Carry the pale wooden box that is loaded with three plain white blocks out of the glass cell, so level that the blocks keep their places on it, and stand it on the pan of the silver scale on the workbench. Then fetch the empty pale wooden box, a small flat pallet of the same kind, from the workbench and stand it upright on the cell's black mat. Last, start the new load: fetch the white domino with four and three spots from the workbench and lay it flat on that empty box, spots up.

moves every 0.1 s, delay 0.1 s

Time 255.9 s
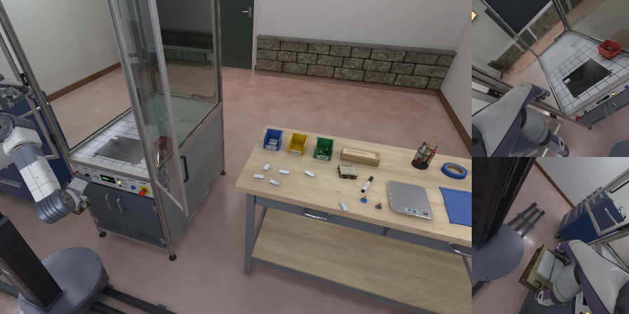C537 R294761496504599511405500532072t516504625i521592625m504589625r487593622l472590609e338679416 L243642549500600500466500406096t515512623i521394624m504394625r487393622l472396602e165576568

B500476500
B501463500
B501451501
B500443501
B500437501
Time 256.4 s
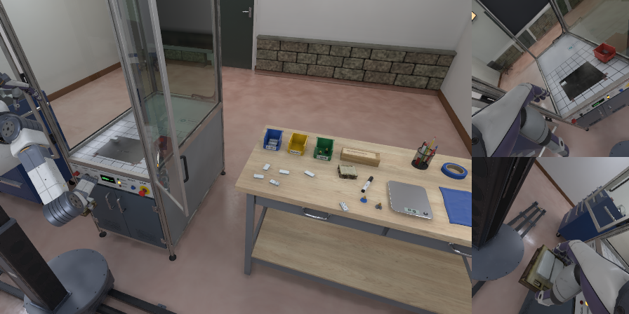C537 R306761491504599511405500532072t516504625i521592625m504589625r487593622l472590609e351679412 L255642545501600500466500406096t515512623i521394624m504394625r487393622l472396602e177576564

B501433500
B501432501
B501434501
Rt499517500 B501437501
B500444500
